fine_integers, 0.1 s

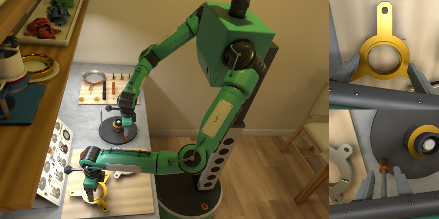R 497 87 87, 0 0 -100, 0 -100 0, 36. L 640 397 60, 0 0 -100, -18 -98 0, 92. Base. Camera 562 965 1015, -21 -73 -65, -98 15 14
49697,8684,8704,-31413,-44,-9,3614,64020,39696,6040,31274,-2792,40,9227,0,0,0

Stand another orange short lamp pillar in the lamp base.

49766,8652,9704,-31397,-35,-5,3614,64029,39717,6040,31283,-2792,42,9227,5,0,1
